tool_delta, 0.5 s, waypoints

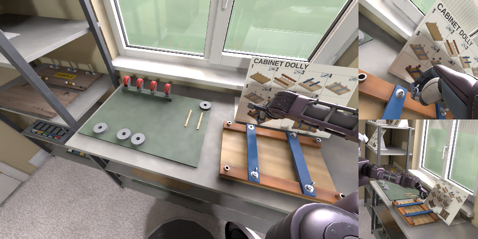R 338 462 395, 0 100 0, 49 0 87, 7, tips 12 30 104, 21 50 105, 4 50 104, -8 36 47, -18 35 43. Base. Head -15 49. Camera 561, 0 75 66, 100 0 0

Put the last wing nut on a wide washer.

R517491520500501500493t502516494i498489496m500493497r500499501l500500500 B500500500 E501500
